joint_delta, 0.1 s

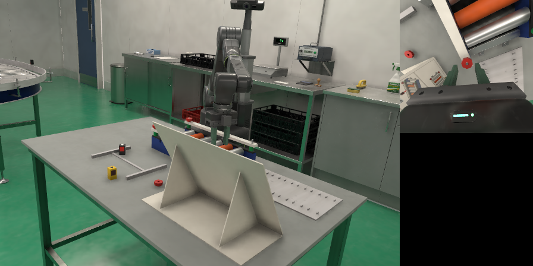R joints -51 48 57 0 75 159, 506 443 146, 0 1 -100, -95 31 0, 41. Torso joints 456. Base. Camera 1420 1218 569, -68 -66 -31, -71 71 6

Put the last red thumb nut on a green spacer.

R507500488500509425500
